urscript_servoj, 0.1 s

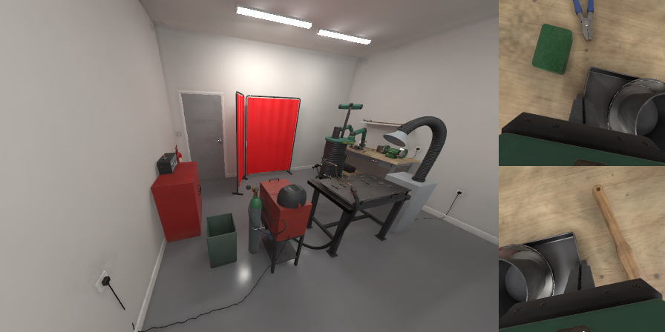R joints -4 69 16 72 -37 29 38, 643 -64 28, 26 1 -97, 3 -100 -1, 3. L joints -6 64 -5 81 9 20 -2, 635 183 30, 26 1 -97, 3 -100 -1, 3. Torso joints 814. Base. Camera -2664 -2353 850, 24 89 -39, 97 -26 2
servoj([-0.0752, 1.2040, 0.2877, 1.2653, -0.6436, 0.5000, 0.6547]) # right
rq_move(249) # right
servoj([-0.0993, 1.1200, -0.0951, 1.4068, 0.1530, 0.3561, -0.0336]) # left
rq_move(249) # left
set_torso([0.814])
set_base([0.000, 0.000, 0.0000])

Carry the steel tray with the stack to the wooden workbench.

servoj([-0.0799, 1.2022, 0.2780, 1.2716, -0.6454, 0.4909, 0.6666]) # right
rq_move(254) # right
servoj([-0.0970, 1.1174, -0.0931, 1.4103, 0.1521, 0.3565, -0.0361]) # left
rq_move(255) # left
